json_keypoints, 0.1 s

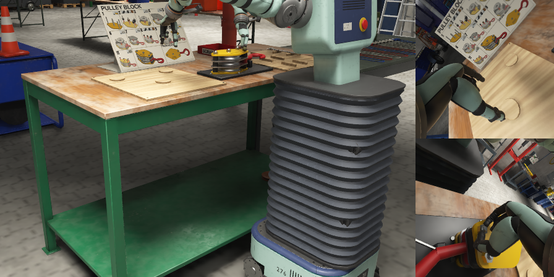R 418 26 941, 0 0 -100, -73 68 0, 5, tips 15 26 90, 15 52 91, 6 37 60. L 453 392 1003, -1 0 -100, -100 0 1, 48, tips 13 2 105, 12 -81 106, 5 -37 62. Base. Camera -872 1376 1248, 70 -62 -35, -66 -75 1
{"right": {"points": [417.6, 26.1, 1060.5, 426.9, 17.7, 940.5, 408.5, 34.9, 940.5], "thumb": [14.8, 26.4, 90.1], "index": [15.0, 51.7, 91.4], "middle": [5.7, 36.6, 59.8]}, "left": {"points": [453.9, 391.8, 1123.1, 419.0, 391.7, 1003.3, 487.4, 391.4, 1002.9], "thumb": [12.6, 2.4, 104.7], "index": [12.1, -80.6, 105.6], "middle": [5.3, -36.7, 62.2]}, "base": [0.0, 0.0, 0.000]}

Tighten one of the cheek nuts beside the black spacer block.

{"right": {"points": [417.0, 25.7, 1060.0, 424.4, 19.2, 940.0, 409.8, 32.8, 940.0], "thumb": [18.8, 54.4, 70.1], "index": [21.8, 25.3, 68.4], "middle": [5.7, 36.6, 56.8]}, "left": {"points": [453.8, 391.5, 1123.2, 419.0, 391.5, 1003.4, 487.1, 391.2, 1003.0], "thumb": [12.5, 2.3, 104.6], "index": [12.2, -80.7, 105.6], "middle": [5.3, -36.7, 62.3]}, "base": [0.1, 0.0, 0.000]}
